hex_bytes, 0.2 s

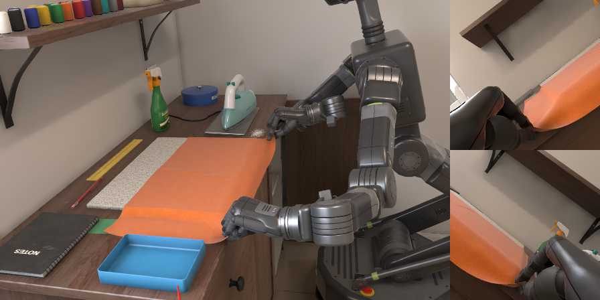R 105 486 1274, -67 74 1, -74 -67 1, 0, tips 9 40 124, 19 44 123, 6 45 64, -10 43 56, -22 42 51. L -28 487 739, -61 75 27, 68 67 -30, 0, tips 15 -40 126, 17 -52 126, 6 -45 63, -10 -43 55, -22 -42 50. Camera 1301, -3 38 93, 100 7 0

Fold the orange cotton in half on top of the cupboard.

800800800800800800FFF7FD7C78197F083E81D800800800808806809800800800800800800800800800FFF800800800800800800800800800800800800800800800
